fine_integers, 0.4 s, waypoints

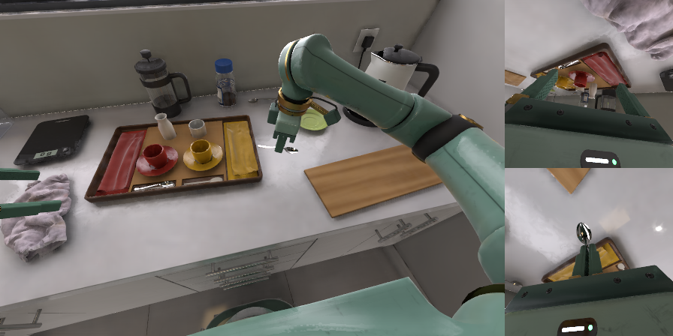R 488 -158 105, 4 9 -100, -90 44 0, 4. L 446 365 131, 42 -49 -77, 76 65 0, 109. Base. Head -12 52. Camera 166 -16 453, 60 -13 -79, -21 -98 0
48798,-15783,10459,-16147,25948,816,350,44628,36532,13119,10372,22542,-3807,10863,0,0,0,-2093,9065

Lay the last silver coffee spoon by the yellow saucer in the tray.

48232,628,8186,-20216,22867,1236,0,44594,36526,13102,10373,22537,-3816,10863,15,0,1,-2103,9065
